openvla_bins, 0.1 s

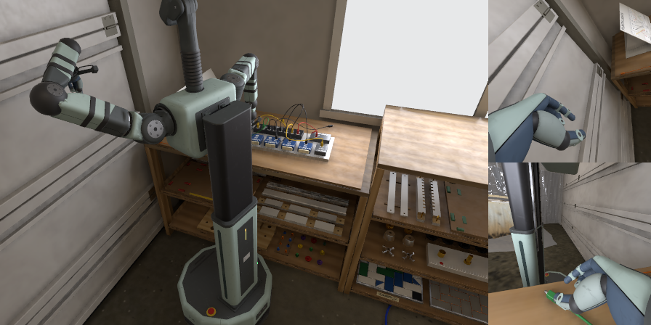R 17 -69 1692, 35 94 -4, -87 31 -39, 12, tips 13 22 104, 13 56 105, 6 36 62, -8 34 55. L -628 -254 1231, 3 81 59, 49 50 -72, 11, tips 13 -23 105, 13 -56 105, 5 -36 62, -8 -34 55. Base. Camera 996, -3 -81 -58

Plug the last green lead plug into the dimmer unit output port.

130 135 130 127 132 130 36 128 128 128 128 128 128 128 128 128 128 128 128 128 128 128 128 128 128 34 128 128 128 128 128 128 128 128 128 128 128 128 128 128 128
